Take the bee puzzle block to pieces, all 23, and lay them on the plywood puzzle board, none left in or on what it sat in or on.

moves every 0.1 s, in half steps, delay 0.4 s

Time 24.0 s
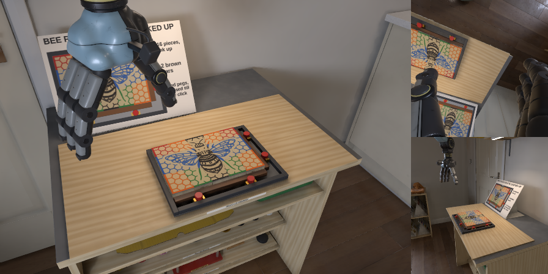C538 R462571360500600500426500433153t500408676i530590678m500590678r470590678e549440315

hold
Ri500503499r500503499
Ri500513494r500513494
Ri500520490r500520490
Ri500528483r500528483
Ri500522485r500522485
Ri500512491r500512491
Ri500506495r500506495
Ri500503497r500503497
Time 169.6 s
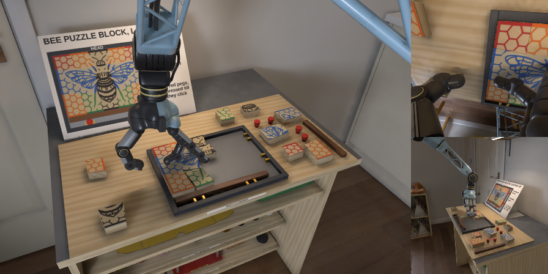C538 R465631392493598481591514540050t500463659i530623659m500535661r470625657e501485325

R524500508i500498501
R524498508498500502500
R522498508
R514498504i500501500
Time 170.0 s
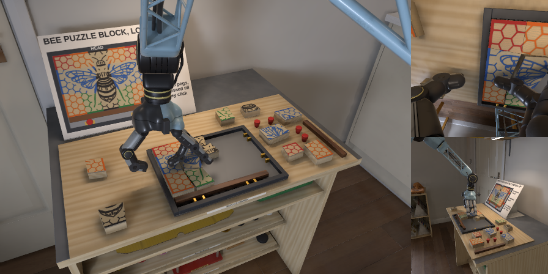C538 R467632392494598481591513540050t500463659i530626655m500535661r470625657e501486326

R508492502i500502499
R510482506500500500500i500499502
R522476516504500498500e506486492
R544482534508500496500i500498502e506488496
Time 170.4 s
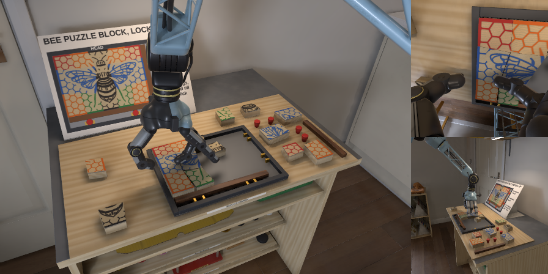C538 R472632394493598481591514539050t500463659i530625656m500535661r470625657e503484328

R564494546512500496500e508492504
R578504556514500494500e512494512
R582508556516500494500e512496514
R582506556516500492500
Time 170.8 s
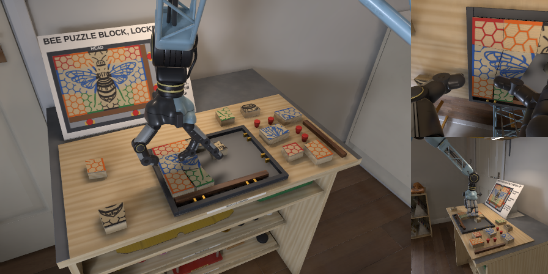C538 R474629396493598481591514539050t500463659i530625656m500535661r470625657e505482328

R580506554516500492500
R566506546514500494500
R550506534510500496500
R528504518506500498500
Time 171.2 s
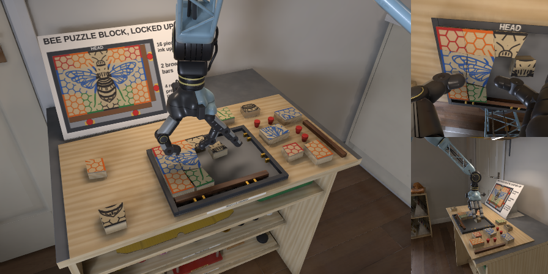C538 R488629406497599490591507541050t500463659i530625657m500535661r470625657e507481330

hold
hold
R500498500
hold
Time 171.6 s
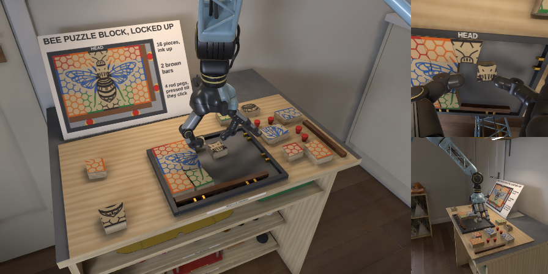C538 R502630416500600499591500541050t500463659i530625657m500535661r470625657e509481333

hold
R504508506500490500500t500501499m500498499
R510514510500482500500t500501500m500499500
R510522510500484500500t500504499i500498502m500493498r500498502
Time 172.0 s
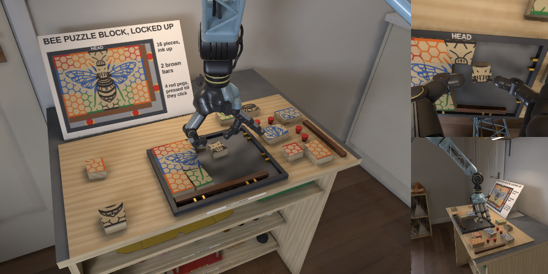C538 R503630417501600500591499541050t500463659i530625657m500535661r470625657e509481334

R504522502t500501499i500499500m500499499r500500499
R498522498m500499499r500500499
R500516500t500505498i500499501m500493497r500498502
R502510502t500499500i500504497m500499500r500503497
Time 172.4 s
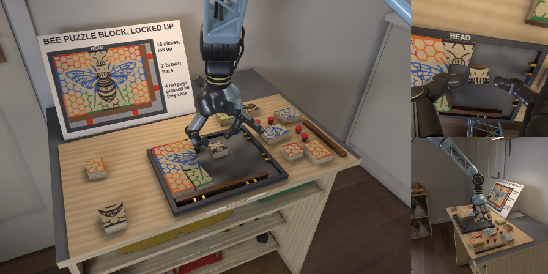C538 R505632418501600501588499548048t500463659i530625657m500534661r470625657e510481335

Rt500502500r500504496
Rt500500501r500504496
Ri500503497r500503497
Ri500503497r500503497
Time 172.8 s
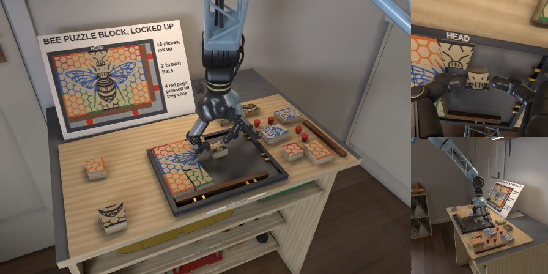C538 R505636418501600500587499549039t500466657i530620661m500529659r470620661e510483338

Rt500504500m500497500r500504496
Rt500506500m500495500
Ri500503497
Rt500504500m500495500
Rt500499500m500499500
Rt500504497i500501499m500491496r500503497
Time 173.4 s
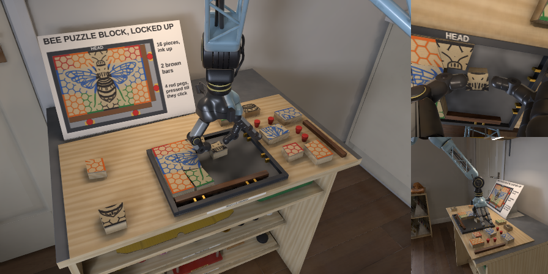C538 R505636418501600501587499549038t500468658i530622660m500530660r470620662e510484338

Rt500510495i500498502m500482492r500499500
Rt500509495i500495504m500485493r500497502
Rt500511495i500495504m500483492r500497502
Rt500512495i500495504m500482492r500499501
Rm500481491r500501499
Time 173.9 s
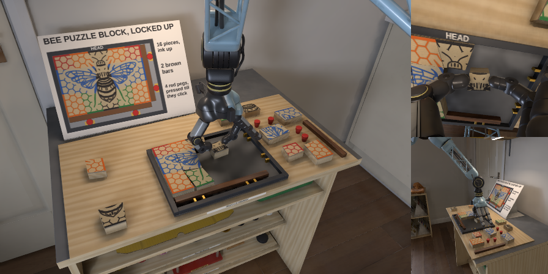C538 R505636418501600501587499549033t500470658i530621661m500526660r470619662e510484338

Rt500513494i500498501m500480491r500501499
hold
R500498500t500514493i500498501m500479490r500496503
R500490498i500495503m500478489r500494504
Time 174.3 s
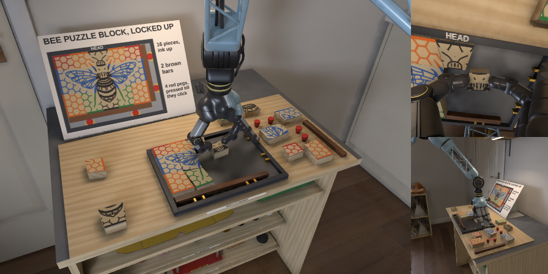C538 R505636418500600501587499549033t500471658i530613667m500526660r470611668e510484338

R498478498t500515493i500493504r500495503
R498462498t500515492i500493504m500477488r500499500
R498452500t500516492i500493504m500476488r500498501
R494448494500494498500i500493503r500495502
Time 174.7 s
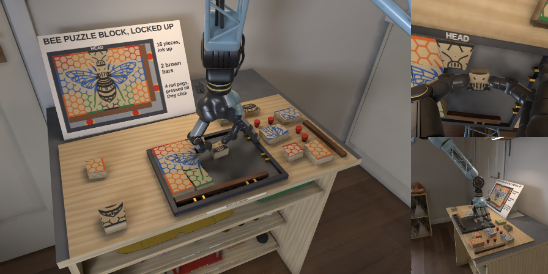C538 R505636418500600501587499549032t500471658i530611668m500526660r470610669e510484338

R484454484500484498500
R460472458500462498500i500495502r500494503
R442492432500442500500i500496502r500493503e496474456
R430500412500430500500e494472450
